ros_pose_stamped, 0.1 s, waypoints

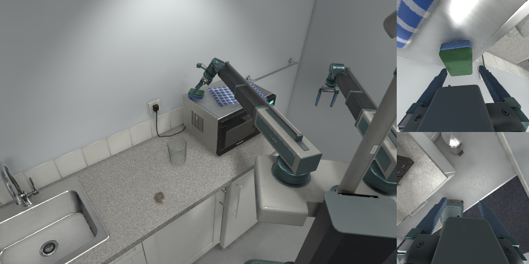R 794 -169 1204, 0 0 -100, 0 -100 0, 80. L 793 641 1248, 10 57 -82, -98 18 0, 80. Camera -704 448 2107, 78 9 -62, 12 -99 0
right_pose: {position: {x: 0.7935, y: -0.1695, z: 1.2037}, orientation: {x: 1.000, y: 0.000, z: -0.001, w: 0.000}}
right_gripper: {position: 0.0800}
left_pose: {position: {x: 0.7926, y: 0.6411, z: 1.2475}, orientation: {x: -0.610, y: 0.732, z: 0.196, w: 0.233}}
left_gripper: {position: 0.0800}

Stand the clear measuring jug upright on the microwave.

right_pose: {position: {x: 0.7935, y: -0.1693, z: 1.2049}, orientation: {x: 1.000, y: 0.000, z: -0.001, w: 0.000}}
left_pose: {position: {x: 0.7676, y: 0.6579, z: 1.2534}, orientation: {x: -0.610, y: 0.729, z: 0.200, w: 0.237}}
